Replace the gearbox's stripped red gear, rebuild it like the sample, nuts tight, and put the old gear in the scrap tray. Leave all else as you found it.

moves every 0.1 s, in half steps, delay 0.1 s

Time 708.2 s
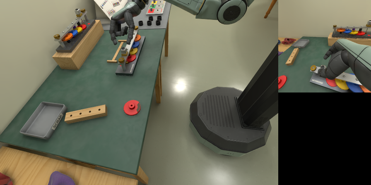C551 R466585396486577437403502523027t520524649i519588650m508552589r487549579e583571406

R496490495529500495500i500501500
R496490495529500495500
R496490495529500495500
R494490494529500495500t500499500
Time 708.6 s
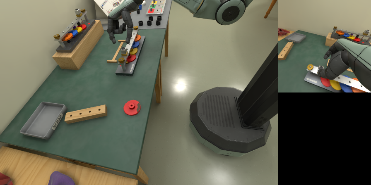C551 R465584396489589456403500524028t520523649i519589650m508552589r487549579e579570403

R494492494531500496500
R494494494531500496500t500499500i500501499
R495494492529500495500
R495494492528500497500t500499500i500501500
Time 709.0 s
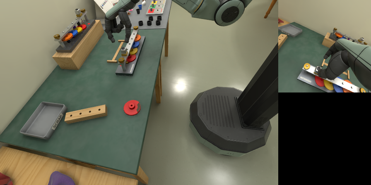C551 R464583396492597478403498524029t520523648i520590650m508552589r487549579e576569399

R494494494528500497500
R496496495524500496500
R498498496517500496500
R498498496511500498500
